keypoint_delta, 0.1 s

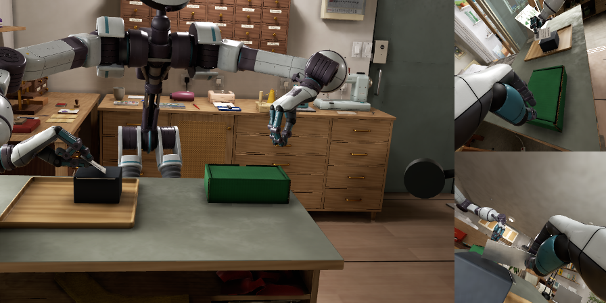R -350 369 1301, 88 46 11, 45 -89 6, 0, tips 22 52 152, 25 67 154, 9 54 81. L 182 337 1535, -7 100 -5, 74 9 66, 5, tips 21 -45 154, 30 -70 155, 6 -70 154. Base. Camera 1361, 1 24 97, 100 -6 0

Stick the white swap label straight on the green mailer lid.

R499468501501499501501499501t501507497i501492497m500501499 L500500500497500497503500503t500500500i500501499m500500500 B500500500
